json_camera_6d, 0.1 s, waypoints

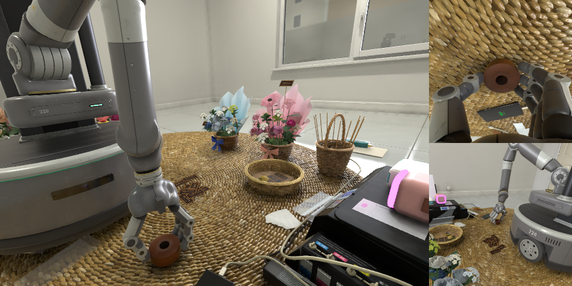R -131 257 495, 12 97 23, 83 -22 52, 73, tips 0 -47 176, 30 44 178, 0 50 178, -30 44 178. Camera 430, -6 -95 -31
{"arm": {"position": [-0.131, 0.257, 0.495], "rotation": [-0.550, -0.129, 0.825, 0.827, -0.221, 0.517], "gripper": 0.073, "thumb": [0.000, -0.047, 0.176], "index": [0.030, 0.044, 0.178], "middle": [0.000, 0.050, 0.178], "ring": [-0.030, 0.044, 0.178]}}

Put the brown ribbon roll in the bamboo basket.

{"arm": {"position": [-0.132, 0.217, 0.488], "rotation": [-0.550, -0.128, 0.825, 0.827, -0.222, 0.517], "gripper": 0.057, "thumb": [0.000, -0.037, 0.175], "index": [0.030, 0.038, 0.177], "middle": [0.000, 0.034, 0.177], "ring": [-0.030, 0.038, 0.177]}}
